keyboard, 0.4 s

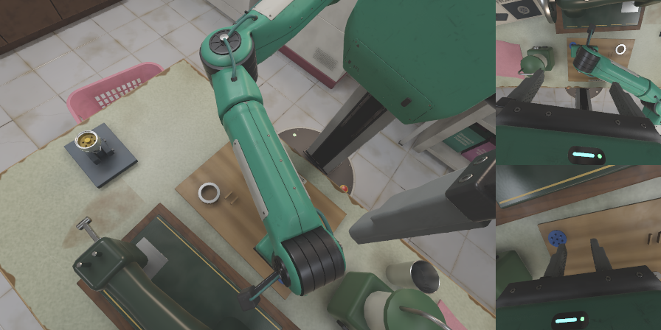R 122 532 4, 0 100 -1, -72 0 70, 40. L 128 129 -27, 0 100 0, -62 0 79, 110. Camera 637, 11 91 39, 99 -12 0

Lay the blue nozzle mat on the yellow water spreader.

R> d42 f48 s27 q2
